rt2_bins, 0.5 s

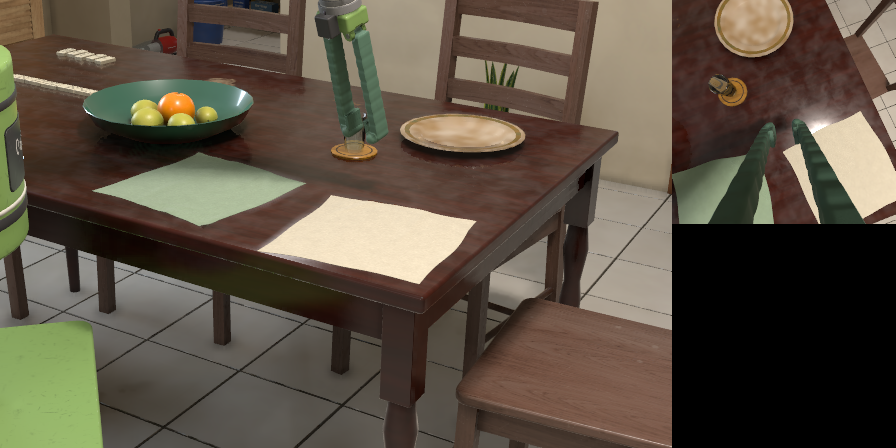R 767 174 115, 24 13 -96, 53 -85 2, 34. Camera 282 -1493 655, 24 89 -38, 97 -25 2

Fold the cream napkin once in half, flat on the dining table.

0 122 35 125 118 144 150 194
